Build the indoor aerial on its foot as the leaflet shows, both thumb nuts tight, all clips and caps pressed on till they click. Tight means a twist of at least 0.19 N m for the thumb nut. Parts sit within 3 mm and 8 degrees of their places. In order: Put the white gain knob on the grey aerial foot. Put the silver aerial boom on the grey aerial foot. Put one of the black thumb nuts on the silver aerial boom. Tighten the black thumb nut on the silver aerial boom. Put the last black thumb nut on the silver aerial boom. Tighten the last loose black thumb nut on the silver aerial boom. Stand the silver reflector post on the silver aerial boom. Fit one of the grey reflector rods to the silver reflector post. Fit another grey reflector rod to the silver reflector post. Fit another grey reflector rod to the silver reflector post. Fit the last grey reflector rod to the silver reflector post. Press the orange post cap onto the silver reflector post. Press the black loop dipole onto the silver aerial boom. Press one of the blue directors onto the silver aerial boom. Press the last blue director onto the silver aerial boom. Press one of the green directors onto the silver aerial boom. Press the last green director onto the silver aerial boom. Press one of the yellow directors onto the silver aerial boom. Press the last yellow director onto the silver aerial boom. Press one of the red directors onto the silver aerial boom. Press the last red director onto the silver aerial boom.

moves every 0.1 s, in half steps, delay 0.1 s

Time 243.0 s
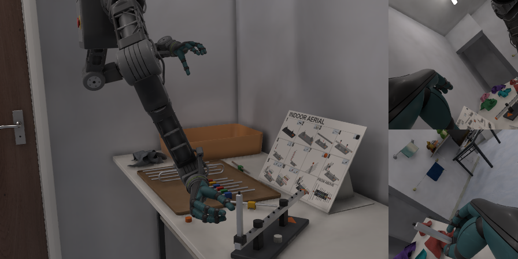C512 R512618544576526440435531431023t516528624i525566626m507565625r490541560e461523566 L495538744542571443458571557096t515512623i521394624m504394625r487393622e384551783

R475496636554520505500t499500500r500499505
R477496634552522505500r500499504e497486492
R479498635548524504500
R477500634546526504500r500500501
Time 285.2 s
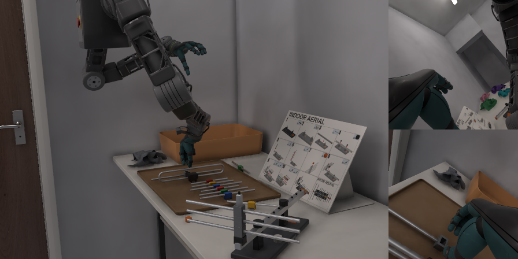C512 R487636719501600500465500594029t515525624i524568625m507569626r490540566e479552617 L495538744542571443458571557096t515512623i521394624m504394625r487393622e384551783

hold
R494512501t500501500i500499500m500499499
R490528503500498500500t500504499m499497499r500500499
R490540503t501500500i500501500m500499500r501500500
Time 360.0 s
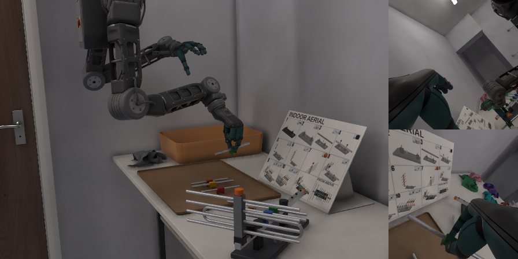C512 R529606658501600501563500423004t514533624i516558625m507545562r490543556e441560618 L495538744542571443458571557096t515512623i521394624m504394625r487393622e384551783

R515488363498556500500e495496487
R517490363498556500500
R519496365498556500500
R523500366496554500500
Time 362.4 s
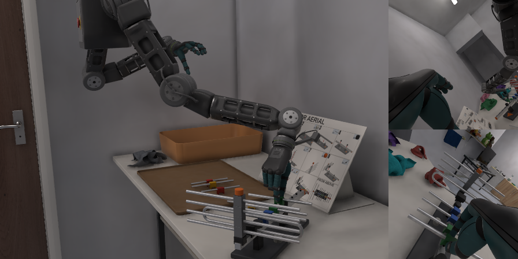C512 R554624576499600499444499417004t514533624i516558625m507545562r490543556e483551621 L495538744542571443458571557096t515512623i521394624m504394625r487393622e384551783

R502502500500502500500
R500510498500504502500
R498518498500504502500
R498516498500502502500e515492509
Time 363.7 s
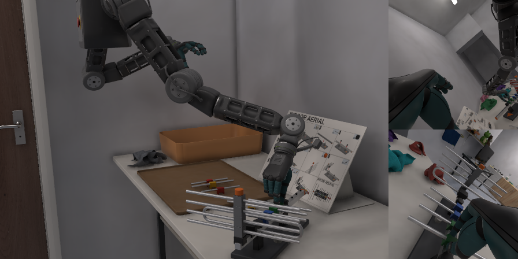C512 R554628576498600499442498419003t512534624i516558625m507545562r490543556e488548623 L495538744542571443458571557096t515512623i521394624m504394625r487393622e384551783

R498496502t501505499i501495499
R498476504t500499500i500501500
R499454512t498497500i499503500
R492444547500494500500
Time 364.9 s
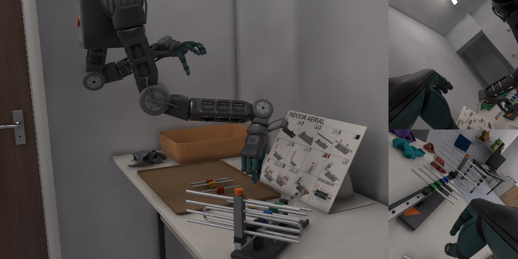C512 R541630627500600500461500408008t514531624i516563625m507544574r490540566e462559639 L495538744542571443458571557096t515512623i521394624m504394625r487393622e384551783

R488570543500494498500
R497542516
R499516506
R500502500502500500500
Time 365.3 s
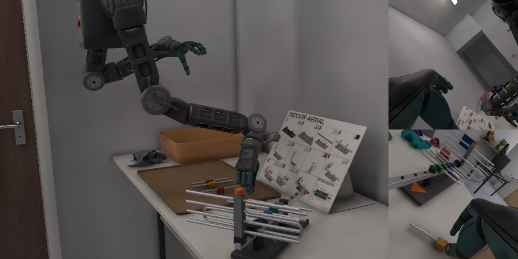C512 R540637630501600500462500407008t514531624i516563625m507544574r490540566e464559640 L495537744542571443458571557096t515512623i521394624m504394625r487393622e384551783

hold
R500502498t500497500i499503500
R503514494
R503528488502500500500
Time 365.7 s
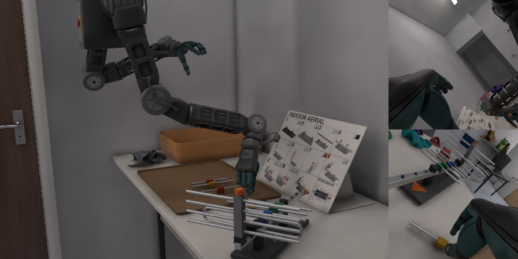C512 R540639630501600501463501407012t514528624i515565625m507544574r490540566e464559640 L495537744542571443458571557096t515512623i521394624m504394625r487393622e384551783

R501540488i500501500
R501544492t501500500
R502528498
R500510500
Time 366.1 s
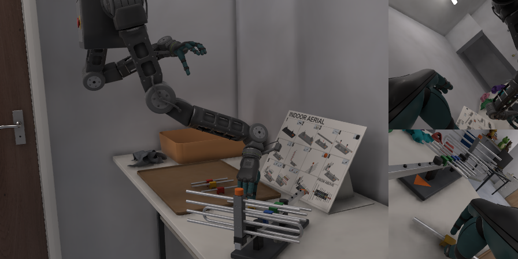C512 R541646629501600501462501407012t515528624i515566625m507544574r490540566e468558640 L495537744542571443458571557096t515512623i521394624m504394625r487393622e384551783

hold
hold
Rt500505500i500496500
hold
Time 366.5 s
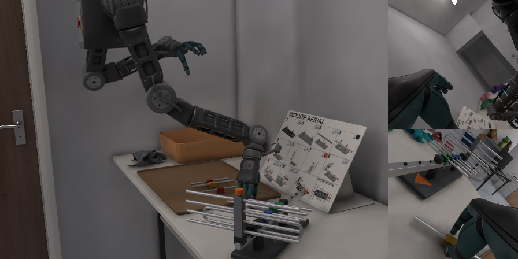C512 R541646629501600501463502407009t515530624i515564625m507544574r490540566e468558640 L495538744542571443458571557096t515512623i521394624m504394625r487393622e384551783

Rt500505500i501496500
Rt500504500i501496500
Rt500502500i501495500
Rt500504499i500496499
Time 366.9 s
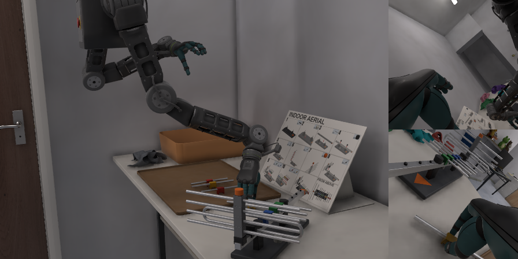C512 R541646629501600501463502407005t515533625i516561626m507544574r490540566e468558640 L495537744542571443458571557096t515512623i521394624m504394625r487393622e384551783

Rt501512496i501489496m500500498r500500498
Rt502519493i503483493m500500497r500500497
R500498500t502519493i503482493m500500497r500500497
R502482500t502520493i503481493m500500497r500500497
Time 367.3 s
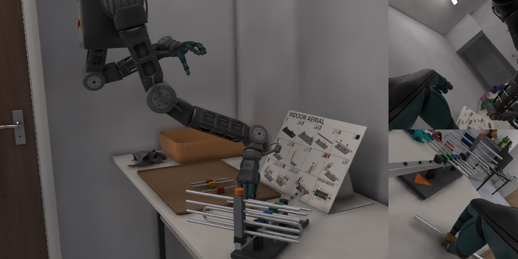C512 R541646629501600501463502407003t515534624i516560625m507544571r490540563e468558640 L495538744542571443458571557096t515512623i521394624m504394625r487393622e384551783

R502462498m500500497r500500497
R507440487500502500500m500500497r500500497
R515428471500504502500m500500497r500501497e492502481
R533420447498508502500e513498469
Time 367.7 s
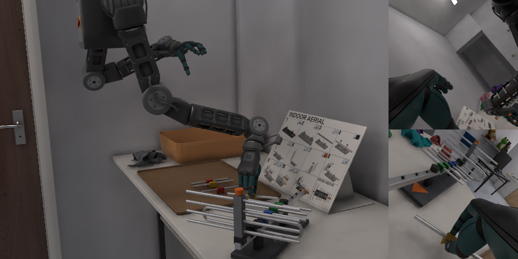C512 R542635626501600501461502408003t515534624i516560625m507544568r490541559e465559638 L495537744542571443458571557096t515512623i521394624m504394625r487393622e384551783

R546422422498510502500m500500497r500501498e534492463
R555432407498512500500e550484461
R560444399498514500500m500500497r500501498e562476460
R560466393498514502500e574468457
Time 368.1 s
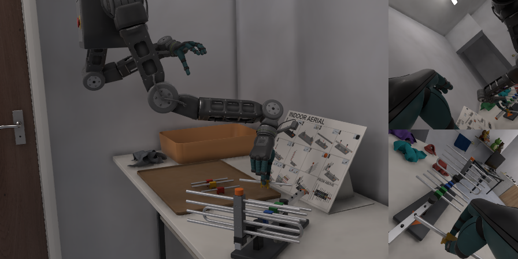C512 R553620607500600500454500411003t515534624i516560625m507544564r490542557e474556630 L495537744542571443458571557096t515512623i521394624m504394625r487393622e384551783

R560486395498514502500
R544514418498510500500e572460481
R527532450500506500500e555466495
R510530481
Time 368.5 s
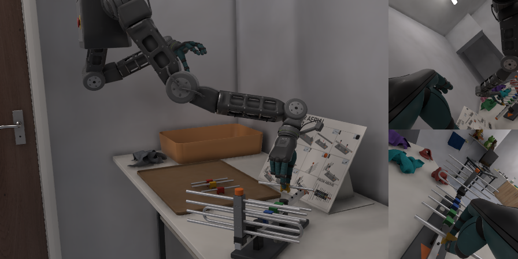C512 R562623590499600500447499415003t515534624i516560625m507544563r490542556e489548625 L495538744542571443458571557096t515512623i521394624m504394625r487393622e384551783

hold
R500502500498500498500
hold
hold
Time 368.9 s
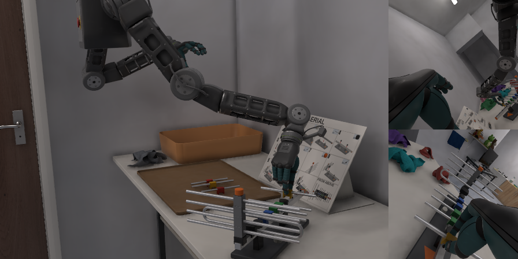C512 R563623589499600499447499415003t515534624i516560625m507544563r490542556e490547625 L495538744542571443458571557096t515512623i521394624m504394625r487393622e384551783

R502510502
R501520506
R500520504
R500514502
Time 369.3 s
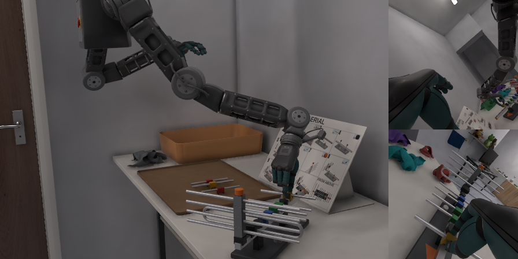C512 R563626590499600499447499415003t515534624i516560625m507544563r490542556e492546625 L495537744542571443458571557096t515512623i521394624m504394625r487393622e384551783

R500510498e505498509
R502510500e507496511
R500512502e507496507
R498512500e506494501
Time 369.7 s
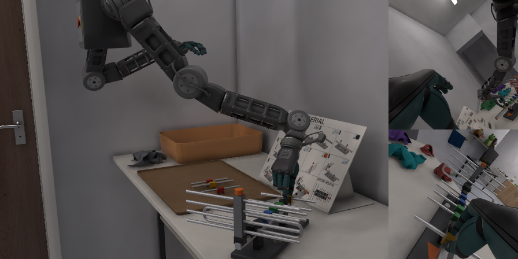C512 R563628590500600499447499415003t515534624i516559625m507544563r490542556e493545627 L495537744542571443458571557096t515512623i521394624m504394625r487393622e384551783

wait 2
R498510500
hold
Rt502515495i503486495m500501499r500501500
R498504500t501505499i501495499m500501500r500501500
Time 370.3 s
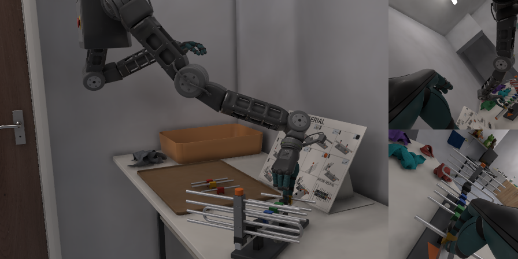C512 R563628590499600498446498416002t515535624i516559625m507544563r490543556e494545627 L495538744542571443458571557096t515512623i521394624m504394625r487393622e384551783

R500496502t500499500i500501500m500499500r500499500
R500482502t500497500i499503500m500499501r500499500
R500462502
R500440500
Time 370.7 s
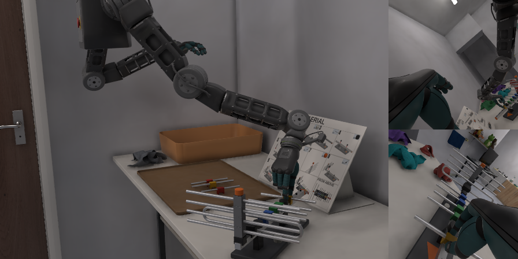C512 R563626591499600499447499415006t515532624i515562626m507544563r490542556e491547628 L495538744542571443458571557096t515512623i521394624m504394625r487393622e384551783

R502428502m500500502r500499503
R502426502m500500504r500499505
R500436502500500500500r500498506
R498462500m499500507r500499506
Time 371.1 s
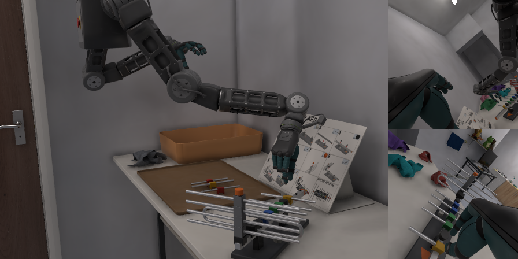C512 R563611591500600499447499415007t515531624i515563626m507544566r490541560e487550629 L495537744542571443458571557096t515512623i521394624m504394625r487393622e384551783

Rr500500505
Rm499500505r500500503
hold
Rm500500502
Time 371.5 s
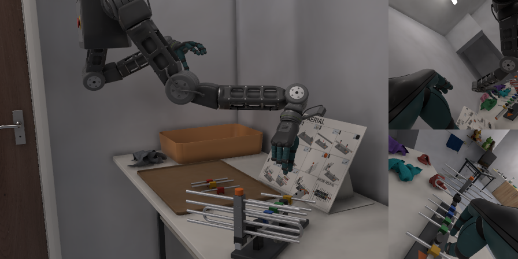C512 R563608591500600499447499415007t515531624i515563626m506543573r490540566e487550629 L495537744542571443458571557096t515512623i521394624m504394625r487393622e384551783

R502500500
R504502502496496498500
R505502507492490495500
R505504513486486495500e480512498
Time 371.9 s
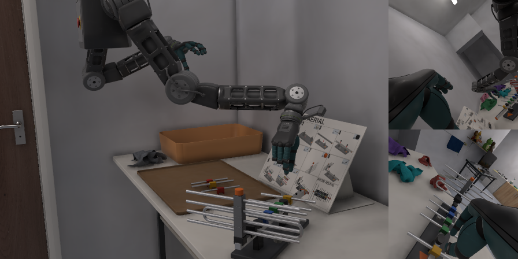C512 R564608591502600495451497413007t515531624i515563626m506543574r490540566e486551629 L495537744542571443458571557096t515512623i521394624m504394625r487393622e384551783

R508506517483482492500
R512506523481476490500
R514506540479470488500
R515506554477464484500
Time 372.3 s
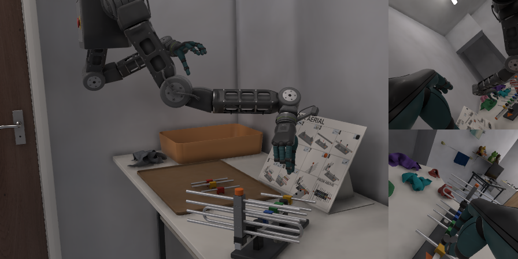C512 R566609596510598483464488408007t515531624i515563626m506543574r490540566e479554630 L495537744542571443458571557096t515512623i521394624m504394625r487393622e384551783

R517506572478458482500
R513506592480452480500
R509504617482446478500
R498504644486440477500
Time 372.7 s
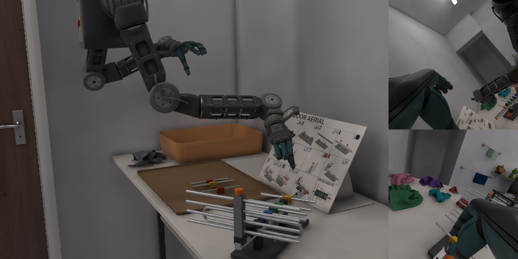C512 R570610614531592476494476403007t515531624i515563626m506543574r490540566e467559634 L495537744542571443458571557096t515512623i521394624m504394625r487393622e384551783

R484502673492436475500
R467496700498430474500
R449486724505424470500
R436472735507418469500e409504506
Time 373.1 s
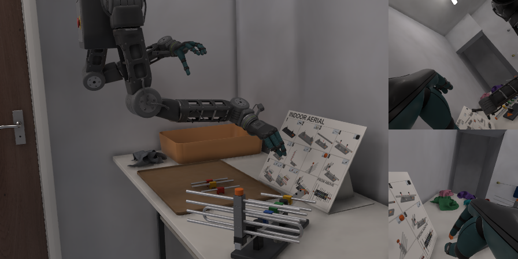C512 R563607662559581500542470414007t515531624i515563626m506543574r490540566e449562636 L495538744542571443458571557096t515512623i521394624m504394625r487393622e384551783

R435466717507414471500e424500499
R452470672500418474500e451498483
R477482616490422477500e481498468
R499500570480428478500e504500456
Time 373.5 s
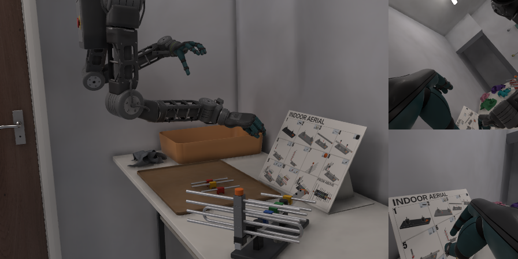C512 R555601695563571530573459445007t515531624i515563626m506543574r490540566e438561634 L495537744542571443458571557096t515512623i521394624m504394625r487393622e384551783

R515518532472432479500e523500450
R526530500467436483500e535498443
R534536475463438486500e544496442
R538538459461440486500e550494442
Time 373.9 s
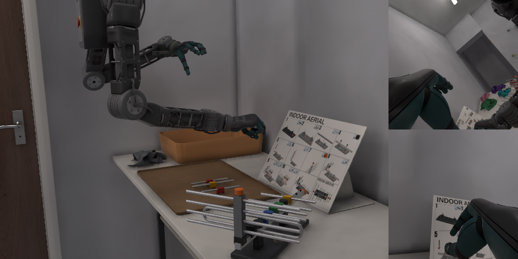C512 R558607699555573542581442494007t515531624i515563626m506543574r490540566e444561624 L495538744542571443458571557096t515512623i521394624m504394625r487393622e384551783

R533536453461442488500e552490443
R523532452461442492500e552486443
R510522459463442492500e547482446
R493516471466440495500e545480450
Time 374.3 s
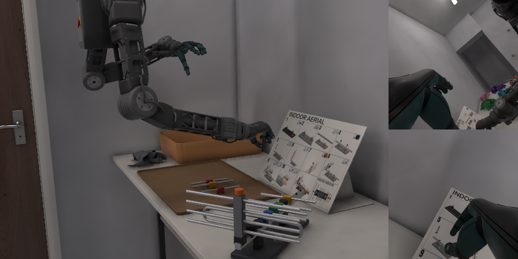C512 R561614690541582541566443549007t515531624i515563626m506543574r490540566e454558613 L495537744542571443458571557096t515512623i521394624m504394625r487393622e384551783

R475508486470438497500e541480452
R456502494470436499500e538478455
R440500502470434499500e534476457
R425500505472434501500e532476461
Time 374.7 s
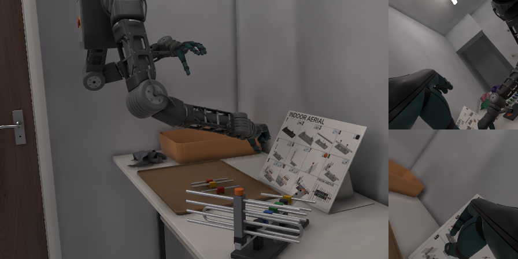C512 R550615689524590537533457584007t515531624i515563626m506543574r490540566e462554603 L495537744542571443458571557096t515512623i521394624m504394625r487393622e384551783

R415500506474438504500
R409500502475440506500
R408502495475444506500
R413502490477450506500
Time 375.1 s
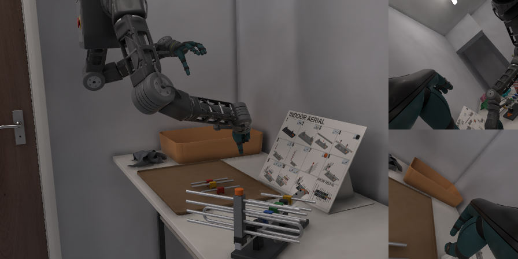C512 R533616688510596527499473596007t515531624i515563626m506543574r490540566e467549596 L495538744542571443458571557096t515512623i521394624m504394625r487393622e384551783

R419502486479456506500
R427502483483462506500
R439500482485468507500
R453500484487476505500
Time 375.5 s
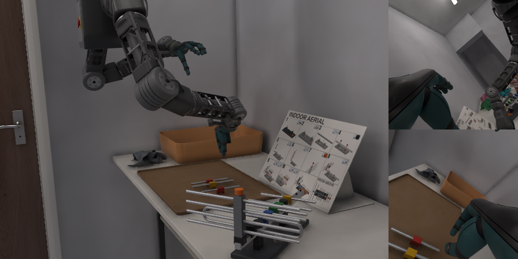C512 R517616684500599515473485595007t515531624i515563626m506543574r490540566e469546592 L495538744542571443458571557096t515512623i521394624m504394625r487393622e384551783

R467500487492482503500
R479502492494488501500
R492500497
R498500500
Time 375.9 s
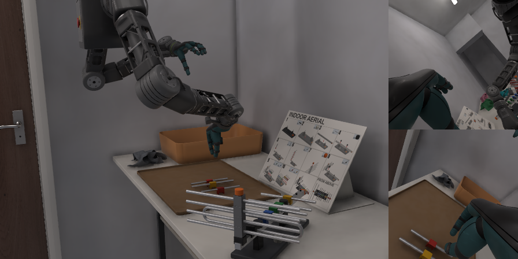C512 R512616682498599510464490593007t515531624i515563626m506543574r490540566e470545590 L495538744542571443458571557096t515512623i521394624m504394625r487393622e384551783

hold
hold
R500516500500500502500t500498500i500501500
R500538500
R500562502
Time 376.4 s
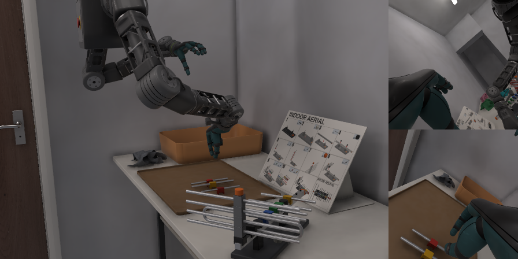C512 R512620682497599510464489593009t515530624i515563626m506544574r490540566e470546592 L495538744542571443458571557096t515512623i521394624m504394625r487393622e384551783

R498578500
R500574500
R500560500
R500534500
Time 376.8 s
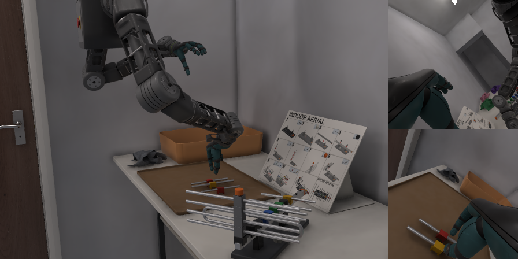C512 R512635682496599510464489593009t515529624i515564626m506544574r490540566e469550599 L495538744542571443458571557096t515512623i521394624m504394625r487393622e384551783

hold
hold
hold
R496512504
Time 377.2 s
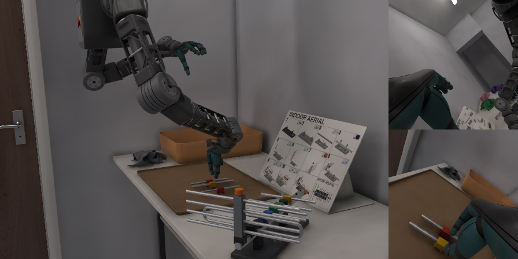C512 R512636682497599510464489593009t515529624i515564626m506544574r490540566e469550600 L495538744542571443458571557096t515512623i521394624m504394625r487393622e384551783

R489526505
R489538505502502500500
R496542502
R500528502
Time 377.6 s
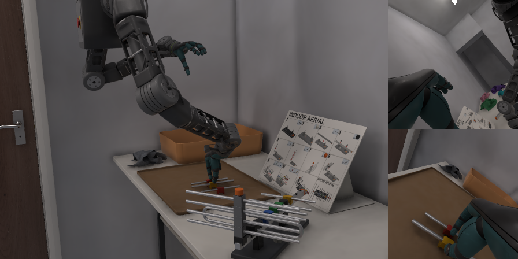C512 R510644683497599511465488593009t515529624i515564626m506544574r490540566e468553604 L495538744542571443458571557096t515512623i521394624m504394625r487393622e384551783

hold
hold
hold
hold
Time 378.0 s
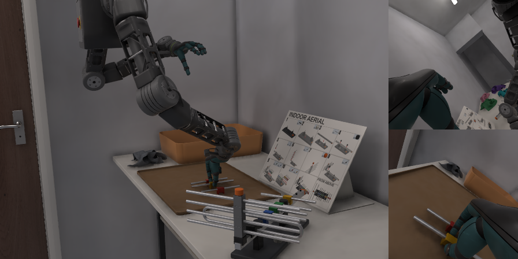C512 R510645683497599511465488593009t515529624i515564626m506544574r490540566e468553605 L495538744542571443458571557096t515512623i521394624m504394625r487393622e384551783

hold
Rt500505500i500495500
hold
Rt500505500i501494500
Ri501495499
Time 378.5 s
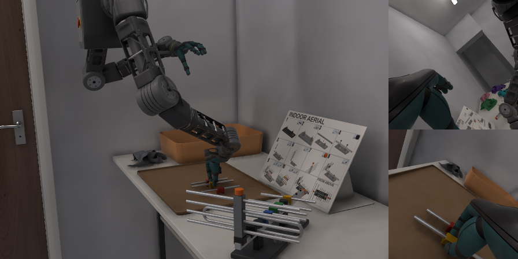C512 R510645683497599511465488593005t515532625i515561626m506544574r490540566e468553604 L495538744542571443458571557096t515512623i521394624m504394625r487393622e384551783

Rt501510497i502488496m500500498r500500498
Rt502518493i503482492m500500497r500500497
R500490498t502520492i503481492m500500497r500500497
R500470500t502522492i503481492m500500497r500500497
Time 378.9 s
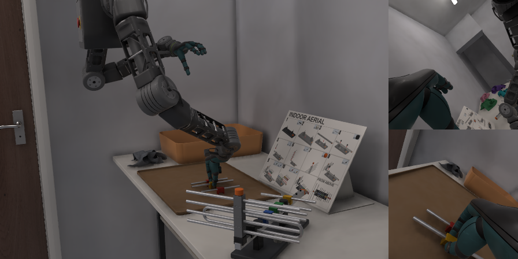C512 R510645683497599511465488593003t515533624i516558625m506544572r490540563e468553604 L495538744542571443458571557096t515512623i521394624m504394625r487393622e384551783

R511450485500504500500m500500497r500500497
R528436460498512500500t502521493m500500497r500500497
R547436430498522500500m500500497r500500497
R563442405498530502500
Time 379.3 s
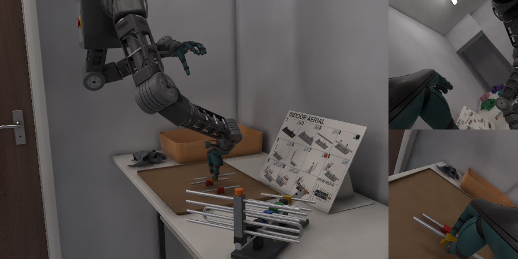C512 R514633678498599510471490595003t515533624i516558625m506544569r490540560e467548593 L495537744542571443458571557096t515512623i521394624m504394625r487393622e384551783

R572452392500536502500m500500497r500501498
R577458387500536500500
R575466385498534500500t503521493m500500497r500501499
R577472385498534500500
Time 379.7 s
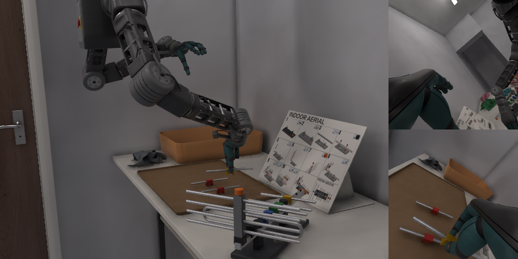C512 R529624655500599510495490599003t515533624i516558625m506544566r490541557e466539581 L495538744542571443458571557096t515512623i521394624m504394625r487393622e384551783

R579476385498534500500m500501498r500501499
R579480385498534500500
R579484383498536500500e513478485
R580488381498536500500e519482492
